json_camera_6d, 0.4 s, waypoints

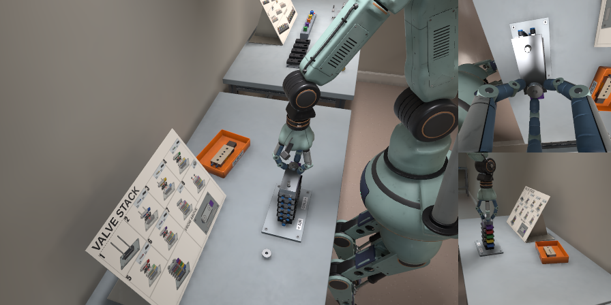R 187 34 977, 6 73 69, -55 -55 63, 35, tips 0 -26 147, 22 13 146, -22 13 146. Base. Camera 887, -6 -73 -68
{"arm": {"position": [0.187, 0.034, 0.977], "rotation": [-0.836, 0.415, -0.360, -0.545, -0.549, 0.633], "gripper": 0.035, "thumb": [0.000, -0.026, 0.147], "index": [0.022, 0.013, 0.146], "middle": [-0.022, 0.013, 0.146]}, "base": [0.000, 0.000, 0.000]}

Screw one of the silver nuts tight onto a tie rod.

{"arm": {"position": [0.187, 0.034, 0.977], "rotation": [-0.020, 0.684, -0.729, -0.998, 0.035, 0.060], "gripper": 0.035, "thumb": [0.000, -0.026, 0.146], "index": [0.022, 0.013, 0.147], "middle": [-0.022, 0.012, 0.147]}, "base": [0.000, 0.000, 0.000]}
